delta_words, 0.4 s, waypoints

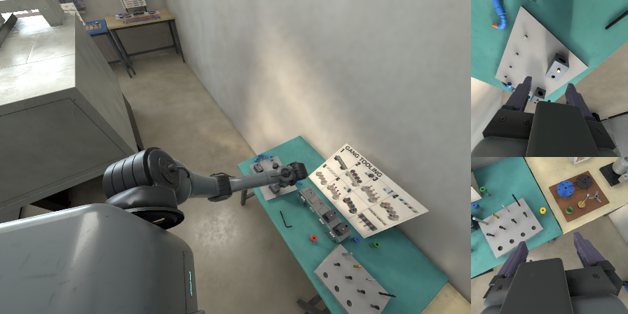R 432 695 -268, 62 79 4, 20 -11 -97, 94. L 253 819 391, -14 96 23, -68 8 -73, 70. Base. Head 76 56. Camera 1800, 0 83 56, 100 0 0

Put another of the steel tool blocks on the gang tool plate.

R right 0 L left 11 down 3 near 2 tipaway 1 cw 15 tipleft 6 open 10 B500500500
